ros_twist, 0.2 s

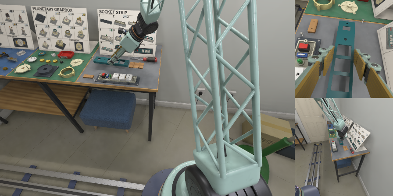R 851 155 71, 35 59 -73, 88 -48 3, 53. Base. Camera 53 186 591, 61 -20 -77, -32 -95 0

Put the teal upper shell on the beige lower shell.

twist: {linear: {x: -0.237, y: -0.020, z: 0.033}, angular: {x: 0.01, y: 0.01, z: 0.07}}
gripper: {position: 0.044}
cmd_vel: {linear: {x: 0.000, y: 0.000}, angular: {z: 0.00}}
